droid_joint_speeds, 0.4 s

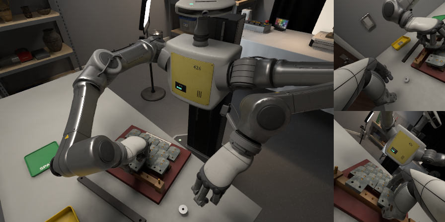R joints 107 12 -112 43 -23 110 38, 554 84 66, -10 -2 -99, -99 -11 10, 52, tips 13 17 134, 26 85 135, 7 85 135, -11 46 62. L joints 128 101 -122 139 78 -51 53, 527 330 127, 0 0 -100, -97 23 0, 35, tips 14 -25 134, 25 -76 135, 7 -77 135, -11 -43 71. Torso joints 554. Base. Camera 772 408 589, -58 -50 -64, -63 78 -4

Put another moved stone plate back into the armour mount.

[-0.01, 0.00, 0.00, 0.01, -0.01, -0.02, 0.00, 0.64, 0.000, 0.000, 0.000, 0.000, 0.000, 0.000, 0.000, 0.000, 0.000, 0.000, 0.000, 0.000, 0.00, 0.00, 0.00, 0.00, 0.00, 0.00, 0.00, 0.65, 0.000, 0.000, 0.000, 0.000, 0.000, 0.000, 0.000, 0.000, 0.000, 0.000, 0.000, 0.000, 0.000, 0.000, 0.000, 0.000]
